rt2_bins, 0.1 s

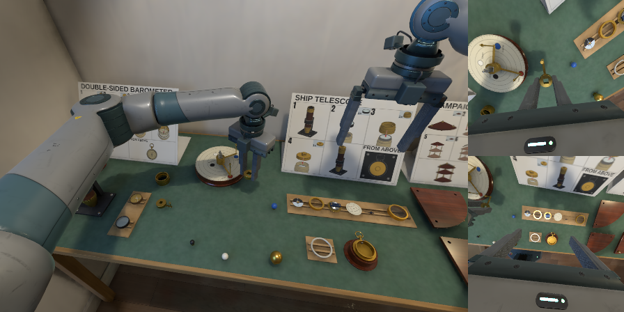R 590 -238 305, 0 0 -100, 0 -100 0, 128. L 620 49 115, 0 0 -100, -48 -87 0, 33. Base. Head 10 42. Camera 139 13 626, 73 13 -67, 17 -99 0

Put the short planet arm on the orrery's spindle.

0 128 128 128 128 128 128 0 138 138 131 128 128 154 255 128 128 128 128 128
